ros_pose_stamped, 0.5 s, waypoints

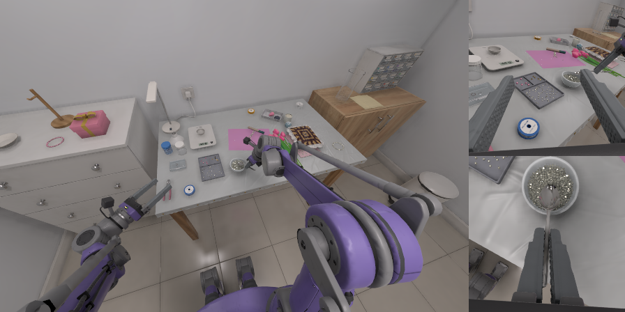R 471 -218 104, 33 16 -93, 43 -90 -1, 6. L 399 169 220, 68 -72 -12, -67 -68 30, 80. Camera 34 -21 750, 62 -17 -77, -27 -96 0
right_pose: {position: {x: 0.4713, y: -0.2179, z: 0.1036}, orientation: {x: -0.958, y: -0.217, z: -0.181, w: 0.044}}
right_gripper: {position: 0.0061}
left_pose: {position: {x: 0.3988, y: 0.1689, z: 0.2196}, orientation: {x: 0.724, y: -0.187, z: 0.563, w: 0.354}}
left_gripper: {position: 0.0800}

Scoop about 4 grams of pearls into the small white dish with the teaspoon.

right_pose: {position: {x: 0.4809, y: -0.2143, z: 0.0862}, orientation: {x: -0.973, y: -0.222, z: -0.058, w: 0.019}}
right_gripper: {position: 0.0055}
left_pose: {position: {x: 0.3989, y: 0.1689, z: 0.2195}, orientation: {x: 0.724, y: -0.187, z: 0.563, w: 0.354}}
